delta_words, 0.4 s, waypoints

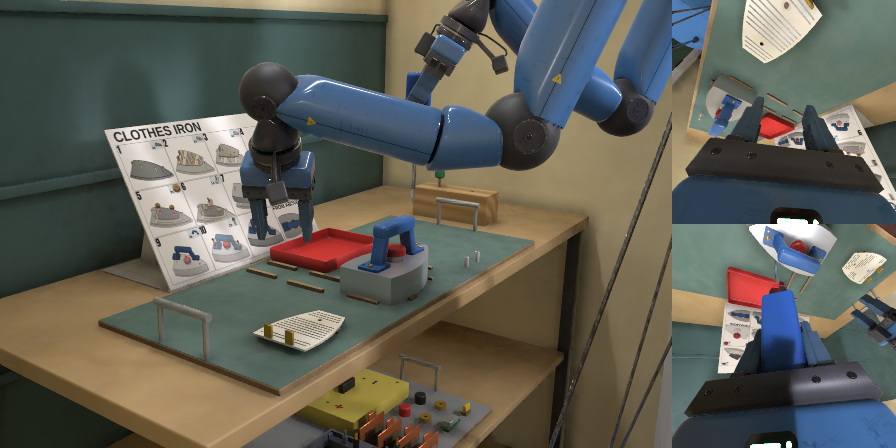R 128 116 1213, -51 86 5, -10 0 -99, 46. L -73 273 1001, 5 90 43, -99 0 11, 55. Base. Camera 427, 0 26 97, 100 -1 0

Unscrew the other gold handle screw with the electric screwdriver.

R left 65 up 2 near 94 ccw 27 close 10 L down 1
